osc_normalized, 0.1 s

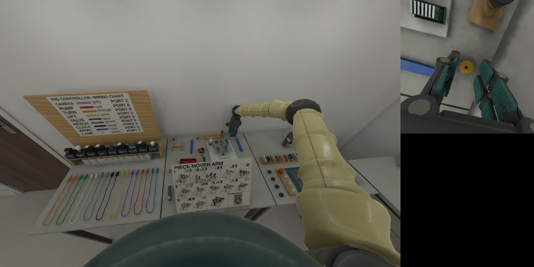R 926 -359 36, 0 0 -100, 100 4 0, 36. Base. Head -5 45. Camera 132 -8 853, 70 -6 -71, -9 -100 0

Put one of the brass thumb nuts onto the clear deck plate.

[0.004, 0.001, -0.014, 0.000, 0.000, 0.000, 0.36, 0.000, 0.000, 0.000, 0.000, 0.000]
